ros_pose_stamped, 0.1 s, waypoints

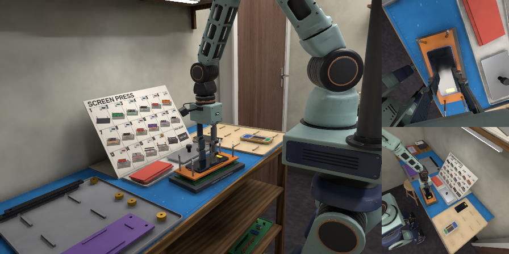R 375 100 73, 0 0 -100, 99 -15 0, 38. Base. Camera -134 818 430, 60 -75 -28, -79 -61 -5
pose: {position: {x: 0.3753, y: 0.1003, z: 0.0729}, orientation: {x: 0.757, y: 0.654, z: 0.001, w: 0.001}}
gripper: {position: 0.0377}
base: {forward: 0.0000, left: 0.0000, turn_left: 0.000}

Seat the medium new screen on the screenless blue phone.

pose: {position: {x: 0.3754, y: 0.1001, z: 0.0709}, orientation: {x: 0.754, y: 0.656, z: -0.001, w: -0.002}}
base: {forward: 0.0001, left: -0.0001, turn_left: 0.000}
